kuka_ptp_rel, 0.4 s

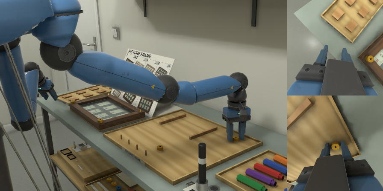R joints 14 56 35 0 -91 -74, 700 -366 874, 0 0 -100, 87 -50 0, 38. L joints 55 6 118 14 -92 -20, 393 575 916, 49 29 -82, 51 -86 0, 46. Torso joints 643. Base. Camera -360 -1065 1470, 62 72 -31, 75 -66 -5

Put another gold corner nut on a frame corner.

R: GRIP(0.0)
